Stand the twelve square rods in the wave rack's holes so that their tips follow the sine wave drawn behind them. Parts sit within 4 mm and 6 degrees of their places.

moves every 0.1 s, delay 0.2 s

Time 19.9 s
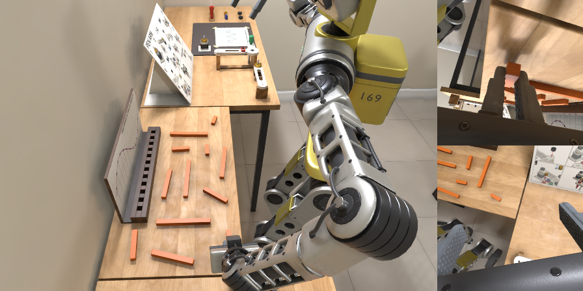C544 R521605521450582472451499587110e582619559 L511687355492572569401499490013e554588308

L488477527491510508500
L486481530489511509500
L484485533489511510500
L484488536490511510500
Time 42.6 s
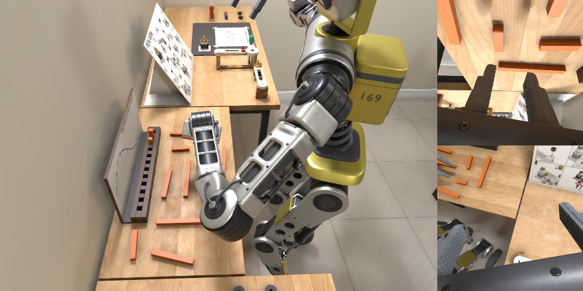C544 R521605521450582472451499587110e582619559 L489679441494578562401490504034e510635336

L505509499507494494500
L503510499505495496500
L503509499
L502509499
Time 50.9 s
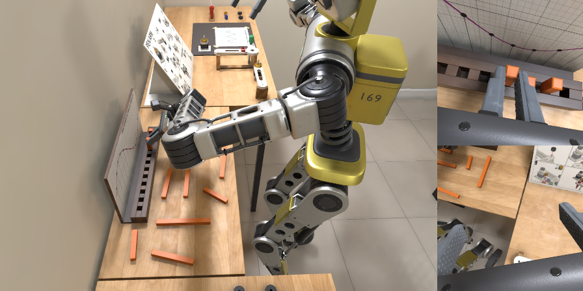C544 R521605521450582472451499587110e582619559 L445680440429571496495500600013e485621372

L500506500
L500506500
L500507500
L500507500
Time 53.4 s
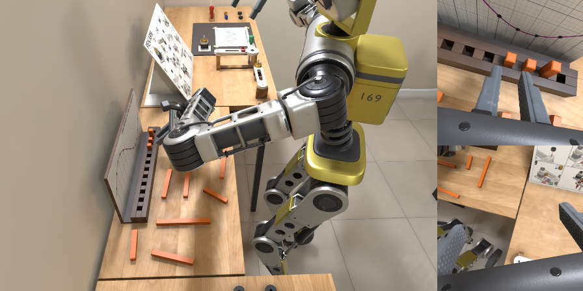C544 R521605521450582472451499587110e582619559 L453678440429571497485489598034e486622372

L506497501513487500500e498494503
L506497502513487500500e498495504
L505497502513487501500e498495505
L505498501512488501500e498495504
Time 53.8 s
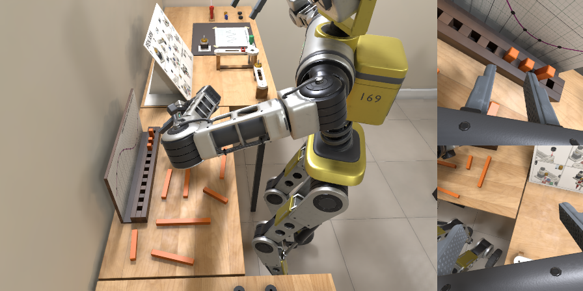C544 R521604521450582472451499587110e582619559 L456676440429571496466471589034e485620373

L505498501512488501500e498494504
L505499501513487501500e498495505
L505499502513487501500e498495505
L505498501513487501500e498495505
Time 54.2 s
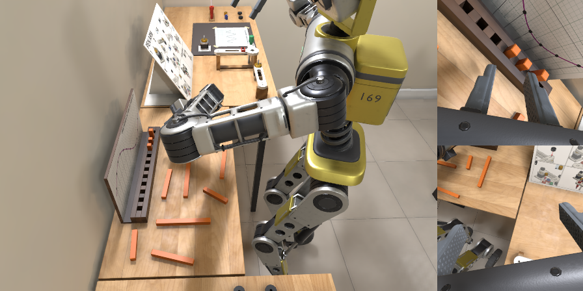C544 R521605521450582472451499587110e582619560 L458675441429570496451454574034e484617375

L505498501513487500500e499494504
L504499502512487500500e499495505
L504499502512488501500e499495506
L504499501512488501500e498495504
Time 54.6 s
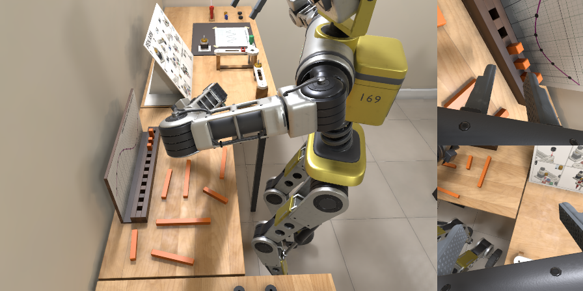C544 R521604521450582472451499587110e582619559 L460674441429570496439441553034e483615377

L504498501513487501500e498494504
L505500501513487501500e499495505
L504500502513487501500e499496505
L504500502513487501500
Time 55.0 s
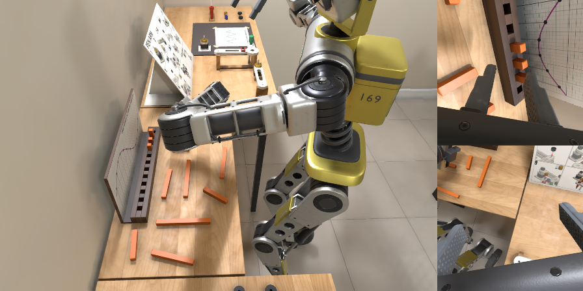C544 R521605521450582472451499587110e582619560 L462674442428569495432432528034e483613379

L504500501512487500500e500501503
L504500501512487500500e499496504
L503500501513487501500e499494505
L503501501513488501500e499495505
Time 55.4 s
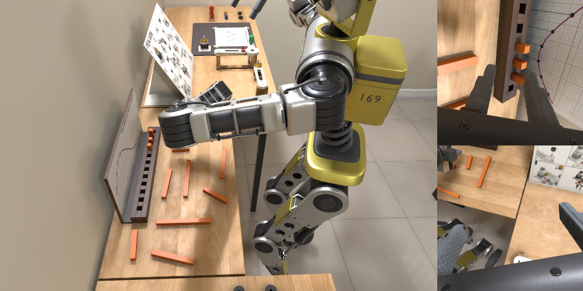C544 R521604521450582472451499587110e582619560 L464674443429570494430428501034e483612381

L503500501513488501500e499495505
L503500501512487501500e500497505
L504500501512487501500
L504501501513487501500e500501503
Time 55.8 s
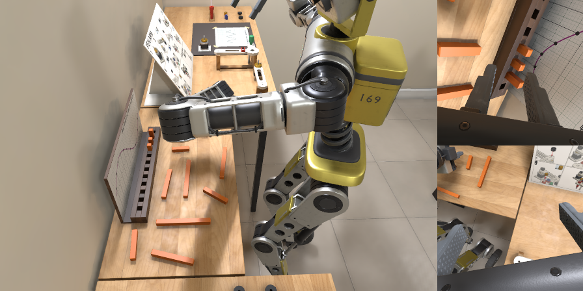C544 R521605521450582472451499587110e582619560 L465674443428569494434430474034e482611383

L504502501513487501500e499498504
L503501502513488501500
L503501502512488500500e501501503
L503502501512487500500e500497505
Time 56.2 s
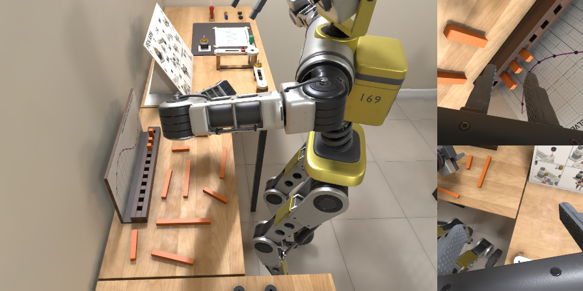C544 R521605521450582472451499587110e582619560 L467675444428569494443436449034e482611384

L503502501513487501500e500495506
L504503501513487501500e500497505
L504502501513487501500
L503503501512487501500e500502503
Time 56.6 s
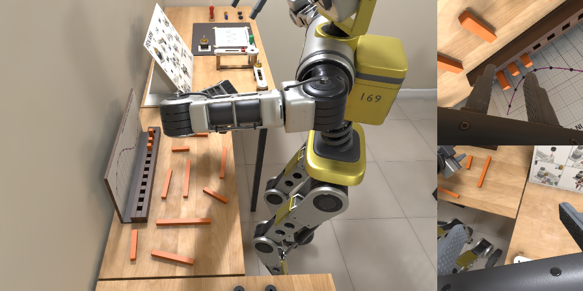C544 R521605521450582472451499587110e582619559 L468675444429570493455447428034e482610386

L503503501512487501500e500499504
L503503502513488501500
L503504502513488501500e501503502
L502505501513487501500e500499505
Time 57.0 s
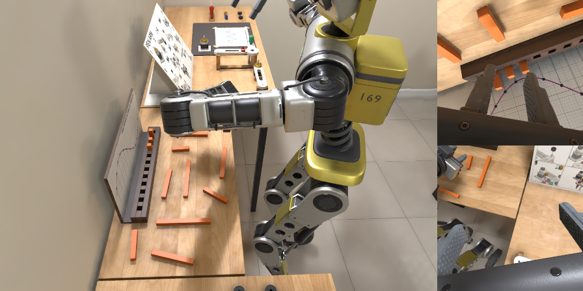C544 R521605521450582472451499587110e582619559 L470677445429570493472462412034e483611387

L502504501513487501500
L503505501512487500500
L503506500512488500500e501505501
L502506501511489501500e500499504
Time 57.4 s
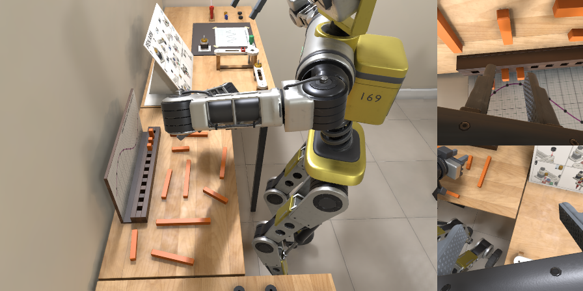C544 R521605521450582472451499587110e582619559 L471679445429570493491480402034e483614388

L501506501510490501500
L501508500508492500500
L501509500505495500500
L501508500503497500500
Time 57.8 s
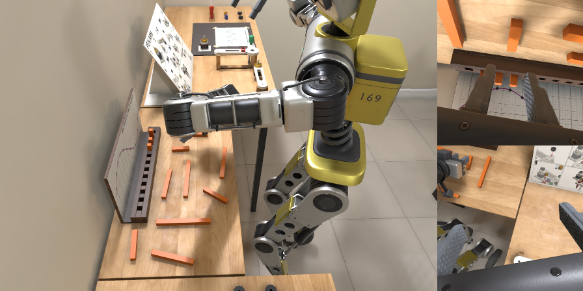C544 R521605521450582472451499587110e582619560 L472682446430571493507496400034e484615389

L501508501
L500506500
L501504500
hold
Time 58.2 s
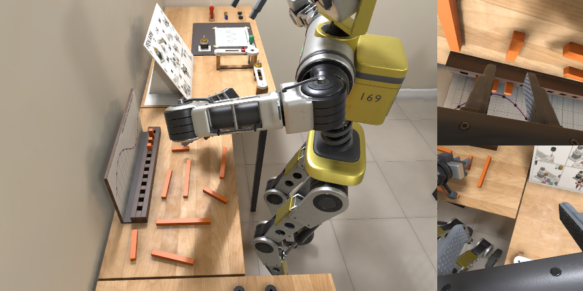C544 R521605521450582472451499587110e582619560 L472685446430571493511500401034e484618389

hold
hold
L499505500
L498510500
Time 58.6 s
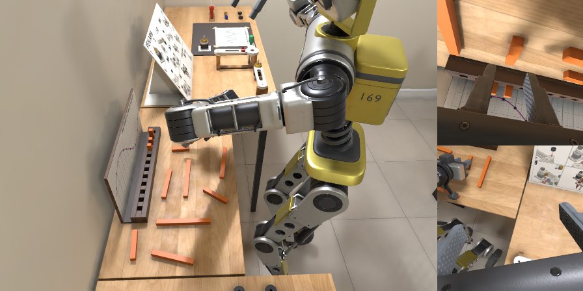C544 R521605521450582472451499587110e582619560 L472686446430571493511500401034e484618389

L498512500
L499512500
L500511500
L499509500
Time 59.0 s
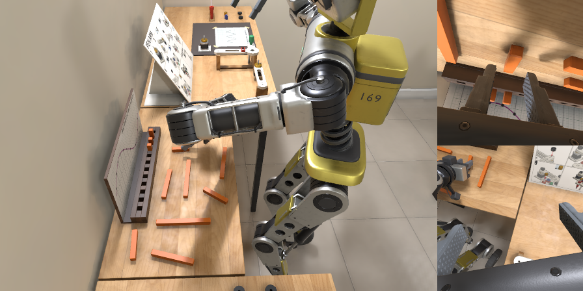C544 R521605521450582472451499587110e582619560 L472690446430571493511500401034e485621389

L499507500
L500505500e500500503
L500503500
L499501501
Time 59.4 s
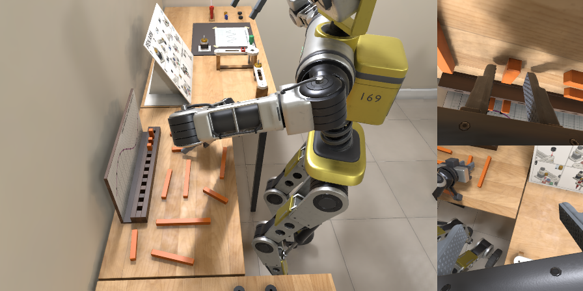C544 R521605521450582472451499587110e582619560 L471694446430571493511500401034e486622390

hold
L500500500
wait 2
L500500500499500500466
hold
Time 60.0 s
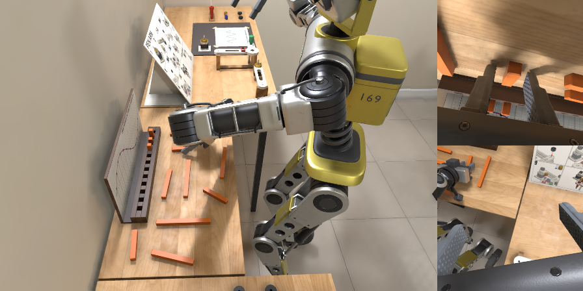C544 R521605521450582472451499587110e582619560 L471694446430571493511500401034e486622390

hold
hold
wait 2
L500492500500501500500
L500482499
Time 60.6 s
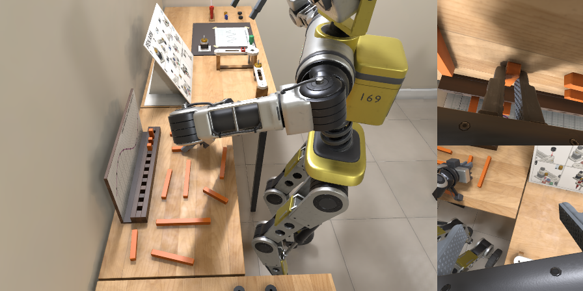C544 R521605521450582472451499587110e582619560 L471694446430571492511499401013e486622391

L500474499497503500500
L499473499494506500500
L498476498491509500500
L498481497488511499500
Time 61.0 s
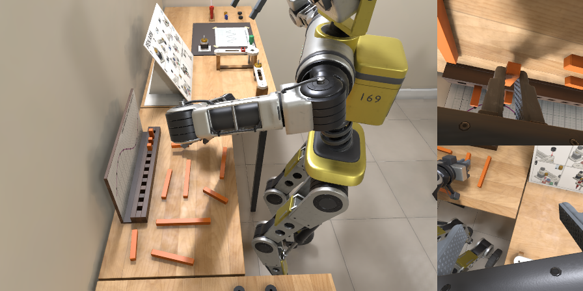C544 R521605521450582472451499587110e582619560 L471686445430571493507497400013e484616389

L498485497487512499500
L498486497487512499500
L499488497488512499500
L499490497488512500500e498482502
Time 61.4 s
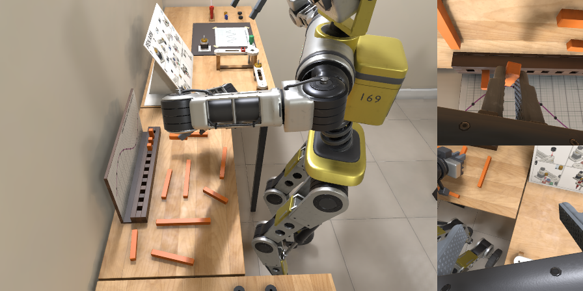C544 R521605521450582472451499587110e582619560 L470678444429570493490479403013e482608389

L499492497487512500500
L498492498487513499500
L497493497488513499500
L497494496488512499500
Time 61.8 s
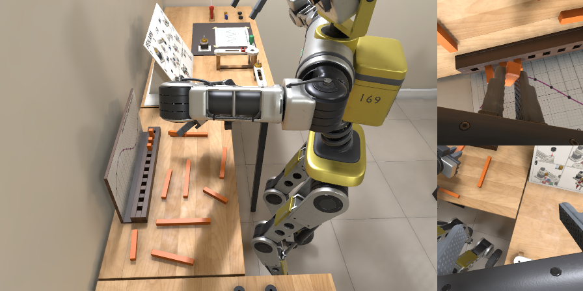C544 R521605521450582472451499587110e582619560 L470673443429570492472462412013e482601389

L497495496488512499500
L497495497487512499500
L497496497487512499500
L497497498488512499500
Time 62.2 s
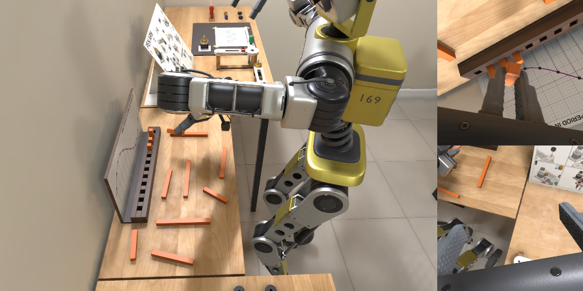C544 R521605521450582472451499587110e582619560 L469671441428569493456447427013e482596389

L497497497488513499500
L497497497488513499500
L496498496487512499500e501487503
L496498497487512500500
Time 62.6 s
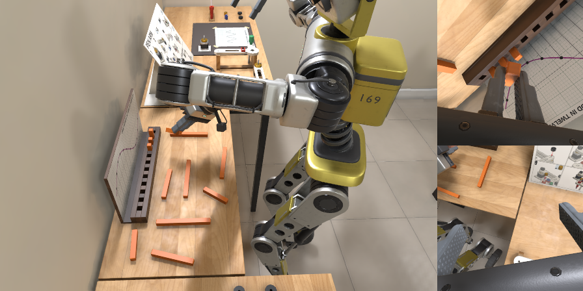C544 R521605521450582472451499587110e582619560 L467669440428569494443436448013e482591389

L495498497488512500500
L496499497488512499500
L495498497488512499500
L495499497487513499500
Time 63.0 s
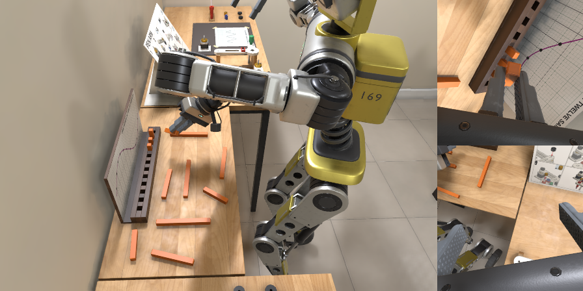C544 R521605521450582472451499587110e582619559 L465669439428569494435429472013e483586390

L495499497487513499500
L495500497488512499500
L495500497488512499500e501496498
L495500498488512499500e500501493
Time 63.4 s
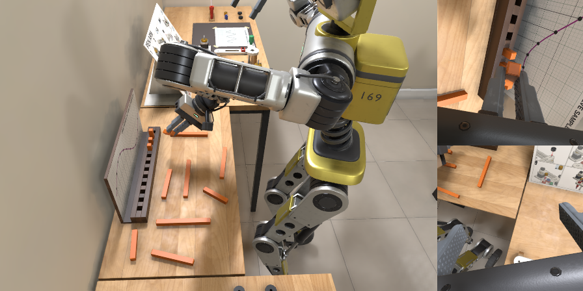C544 R521605521450582472451499587110e582619559 L463668438428569494431428499013e483582390

L494500497487512499500e498505490
L494499497487513499500e498505491
L494500497488513500500
L495501497488512500500e500501495
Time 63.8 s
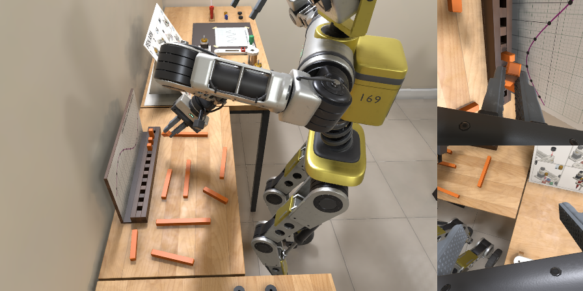C544 R521604521450582472451499587110e582619560 L461668436428569495432431526013e483583387

L494501498488512499500e499503493
L494501498488512499500
L494500498488513499500e499500495
L494500498487513499500e499504493
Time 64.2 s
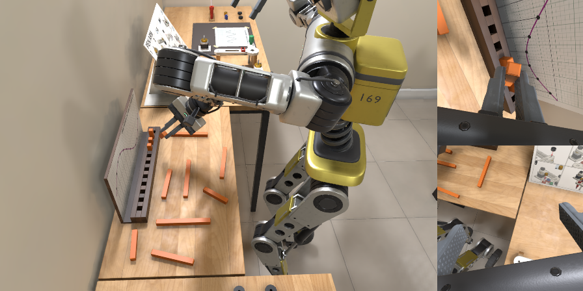C544 R521604521450582472451499587110e582619560 L458668435428569496438439550013e483583385

L494501498487512499500
L494502498488512500500e500502496
L493501498488513500500e499505492
L493502497487512499500e499507491
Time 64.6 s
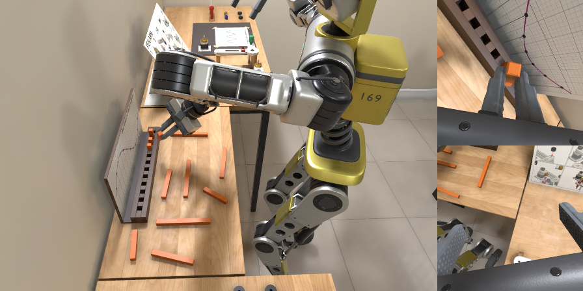C544 R521605521450582472451499587110e582619560 L456669434428569496449452571013e483584383

L493502498487512499500e499505493
L494502498488512499500
L493501498488513499500e500500496
L493502499488513499500e499504495
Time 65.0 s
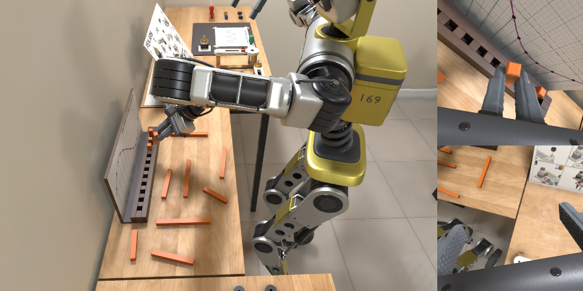C544 R521604521450582472451499587110e582619560 L453670433428570496464467587013e482586380

L493503498488512499500
L493503498488512500500e500503498
L494504499489511500500e499507495
L495504499490510499500
